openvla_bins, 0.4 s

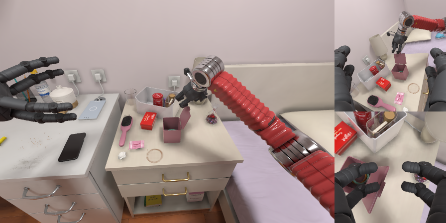R 99 -55 651, -10 28 95, 87 -43 22, 35, tips 18 -26 131, 18 25 131, -18 25 131, -18 -26 131. L -245 -56 324, 83 -27 49, 49 77 -40, 126, tips 18 74 147, 18 -74 147, -18 -74 147, -18 74 147. Camera 1225, 0 -81 -59

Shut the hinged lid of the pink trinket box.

113 152 145 128 128 128 71 128 128 128 128 128 128 128 128 128 128 128 128 128 128 128 128 128 128 255 128 128 128 128 128 128 128 128 128 128 128 128
